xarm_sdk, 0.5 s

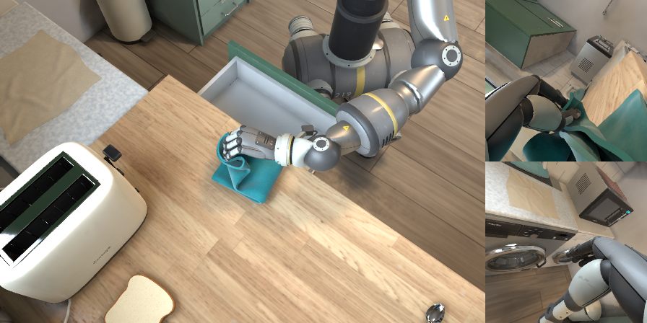R 550 23 1115, 1 0 -100, 100 0 1, 81, tips 13 -10 103, 18 89 104, 3 89 105, -11 90 102, -24 88 86. L 497 576 960, 68 -11 -73, -65 37 -66, 0, tips 23 -41 103, 18 -51 107, 4 -39 102, -11 -40 102, -23 -42 92. Camera 481 965 1696, -1 -43 -90, -99 9 -4
right.set_servo_cartesian([549.9, 22.6, 1114.9, 179.7, -0.1, 90.0])
right.set_gripper_position(850)
right.move_thumb(12.5, -10.3, 103.3)
right.move_index(17.7, 89.0, 104.3)
right.move_middle(3.3, 89.5, 105.3)
right.move_ring(-10.5, 89.9, 102.2)
right.move_little(-23.7, 87.8, 85.8)
left.set_servo_cartesian([496.9, 575.5, 959.8, -137.5, 10.4, -110.2])
left.set_gripper_position(0)
left.move_thumb(23.1, -40.6, 102.7)
left.move_index(17.9, -51.4, 107.0)
left.move_middle(3.6, -39.2, 101.7)
left.move_ring(-10.7, -40.2, 102.4)
left.move_little(-22.5, -41.8, 91.5)

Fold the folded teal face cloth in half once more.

right.set_servo_cartesian([550.2, 22.6, 1114.7, 179.7, -0.1, 90.0])
left.set_servo_cartesian([502.5, 578.2, 959.9, -139.4, 19.2, -125.2])
left.move_thumb(15.4, -55.8, 95.3)
left.move_index(16.9, -33.8, 100.7)
left.move_middle(3.5, -39.9, 102.6)
left.move_little(-22.6, -41.7, 91.5)
